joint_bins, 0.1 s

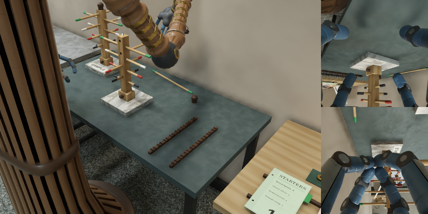R joints 19 32 -34 88 47 -96 -97, 741 -35 1066, 9 52 -85, -57 72 38, 8, tips 0 -13 176, 14 -2 177, -2 14 177, -14 3 177. L joints -49 -55 42 120 64 -58 -109, 333 323 881, 24 -49 -84, 37 84 -39, 120, tips 0 70 179, 70 0 179, 0 -70 179, -69 0 179. Torso joints 556. Camera -573 -857 1657, 70 44 -56, 53 -84 1

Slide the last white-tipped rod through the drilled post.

128 127 128 129 128 127 128 0 128 128 128 128 128 128 128 128 128 128 128 128 128 128 128 128 128 128 128 156 128 128 128 128 128 128 128 128 128 128 128 128 128
